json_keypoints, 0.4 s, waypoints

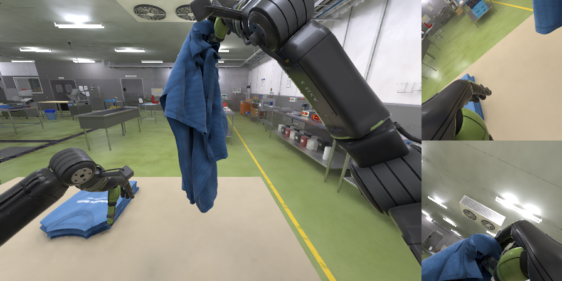R 575 -2 1505, 88 32 -34, 31 12 94, 3, tips 16 46 120, 21 64 126, 4 64 126, -12 56 122, -28 58 109. L 536 283 1025, 0 0 -100, -100 0 0, 96, tips 15 12 123, 21 -106 124, 4 -106 125, -13 -107 122, -28 -104 102. Base. Head 0 17. Camera 117 2 1378, 95 0 -30, 0 -100 0
{"right": {"points": [469.0, -40.6, 1545.6, 571.4, -3.4, 1494.0, 578.8, -0.5, 1516.0], "thumb": [16.4, 45.7, 120.0], "index": [20.5, 64.4, 126.4], "middle": [4.4, 63.8, 126.1], "ring": [-12.4, 56.2, 121.8], "little": [-28.1, 58.1, 109.2]}, "left": {"points": [536.5, 283.1, 1144.6, 478.3, 282.8, 1024.7, 594.3, 282.9, 1024.6], "thumb": [15.0, 12.0, 123.1], "index": [21.1, -105.6, 124.2], "middle": [4.0, -106.2, 125.3], "ring": [-12.6, -106.9, 121.5], "little": [-28.2, -104.4, 102.2]}, "base": [0.0, 0.0, 0.000], "head": [-0.001, 0.302]}

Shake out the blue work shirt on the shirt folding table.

{"right": {"points": [460.4, -39.1, 1538.6, 563.6, -2.6, 1488.5, 570.0, -0.2, 1507.3], "thumb": [18.7, 64.7, 110.3], "index": [19.9, 43.7, 118.9], "middle": [4.6, 54.1, 121.9], "ring": [-12.4, 56.6, 121.8], "little": [-28.0, 58.0, 109.3]}, "left": {"points": [536.3, 283.1, 1144.6, 478.3, 282.8, 1024.7, 594.3, 283.0, 1024.6]}, "head": [-0.001, 0.304]}
